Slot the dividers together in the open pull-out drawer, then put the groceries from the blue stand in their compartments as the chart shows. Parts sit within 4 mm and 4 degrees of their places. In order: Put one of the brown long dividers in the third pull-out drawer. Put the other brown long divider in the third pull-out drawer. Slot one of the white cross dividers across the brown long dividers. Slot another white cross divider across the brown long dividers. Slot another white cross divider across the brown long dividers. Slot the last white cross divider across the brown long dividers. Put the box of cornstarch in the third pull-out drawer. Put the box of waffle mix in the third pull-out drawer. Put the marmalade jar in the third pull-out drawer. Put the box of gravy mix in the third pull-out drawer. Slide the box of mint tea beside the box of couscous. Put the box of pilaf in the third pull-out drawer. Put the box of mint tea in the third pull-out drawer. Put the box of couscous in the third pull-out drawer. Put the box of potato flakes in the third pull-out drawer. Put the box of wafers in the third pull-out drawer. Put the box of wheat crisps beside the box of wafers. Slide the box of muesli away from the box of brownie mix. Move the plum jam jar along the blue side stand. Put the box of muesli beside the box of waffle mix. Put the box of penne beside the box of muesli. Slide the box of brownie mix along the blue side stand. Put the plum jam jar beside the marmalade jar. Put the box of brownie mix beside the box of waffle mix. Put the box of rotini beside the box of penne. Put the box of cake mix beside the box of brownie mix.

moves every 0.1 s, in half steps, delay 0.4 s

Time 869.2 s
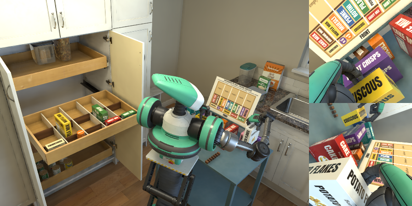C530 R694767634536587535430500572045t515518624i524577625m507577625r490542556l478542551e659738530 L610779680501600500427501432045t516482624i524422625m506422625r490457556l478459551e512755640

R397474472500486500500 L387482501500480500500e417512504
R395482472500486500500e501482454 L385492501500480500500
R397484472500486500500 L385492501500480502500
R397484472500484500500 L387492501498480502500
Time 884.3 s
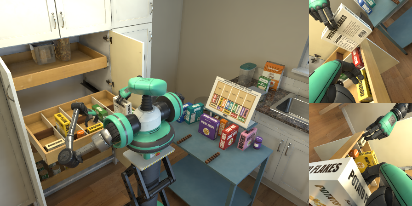C530 R445742664466587536428500431045t515518624i524577625m507577625r490543556l478542551e550737670 L399754606484598512439500421057t515490624i523417625m506417625r490460566l478461560e390747511

R420494579500500502500
R420496579
R422500578
R427508572502500502500
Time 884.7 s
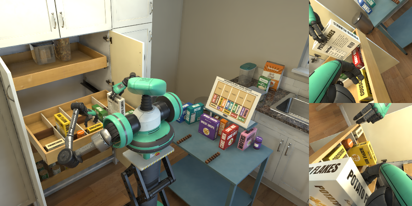C530 R430742679466587535428500431045t515518624i524577625m507577625r490543556l478542551e536737672 L398754607484598512439500421057t515490624i523417625m506417625r490460566l478461560e390747511

R450524551
R475536525
R493528507
R500508500500500502500
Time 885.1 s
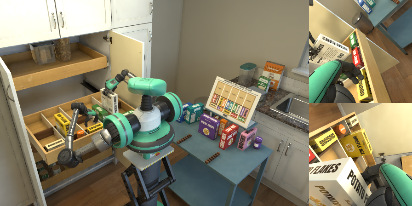C530 R414743696466588535428500431045t515518624i524577625m507577625r490543556l478542551e518733672 L399754607484598512439500421057t515490624i523417625m506417625r490460566l478461560e390747511

hold
hold
hold
hold
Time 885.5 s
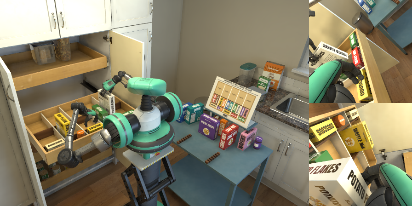C530 R408749701466587535428500431045t515518624i524577625m507577625r490543556l478542551e511732670 L399754607484598512439500421057t515490624i523417625m506417625r490460566l478461560e390747511

hold
hold
R500496498
hold
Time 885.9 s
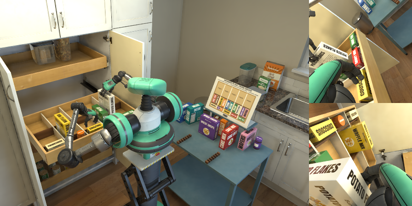C530 R408749701465587535428499431045t515518624i524577625m507577625r490543556l478542551e511732670 L398754607484598512439500421057t515490624i523417625m506417625r490460566l478461560e390747511

hold
hold
R500518502500502498500
R498540504500504498500
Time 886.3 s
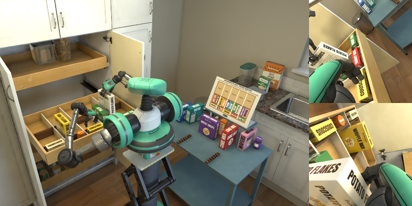C530 R408749701465587535428499431045t515518624i524577625m507577625r490543556l478542551e511732670 L399754607484598512439500421057t515490624i523417625m506417625r490460566l478461560e390747511

R496558502500504498500
R498560502
R498564500t505542484
R500562500
R500556498500500500500
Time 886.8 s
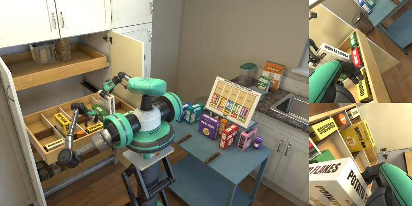C530 R408753702467587535427500432045t515518624i524577625m507577625r490543556l478542551e511734669 L399754607484598512439500421057t515490624i523417625m506417625r490460566l478461560e390747511

R502546500
R500536500
R500530500
R500516498
